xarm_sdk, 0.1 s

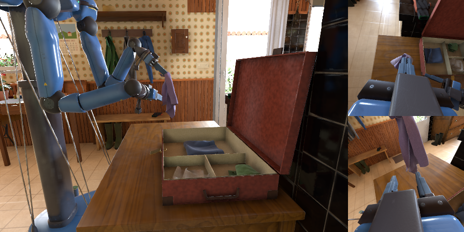R 460 5 233, 38 86 -34, 92 -40 0, 50. L 515 112 363, 72 -9 -69, -13 -99 0, 2. Base. Camera 505 -1019 388, 5 97 -24, 100 -6 -2
right.set_servo_cartesian([460.0, 5.0, 232.9, 180.0, -70.4, 66.5])
right.set_gripper_position(456)
left.set_servo_cartesian([514.6, 112.0, 362.5, -179.9, -46.6, -7.6])
left.set_gripper_position(19)
base.move(0.0, 0.0, 0.0)

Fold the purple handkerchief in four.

right.set_servo_cartesian([464.5, 16.4, 226.6, 180.0, -70.3, 66.3])
right.set_gripper_position(329)
left.set_servo_cartesian([514.8, 112.2, 362.4, -179.9, -46.6, -7.6])
left.set_gripper_position(54)
base.move(0.0, -0.1, 0.0)
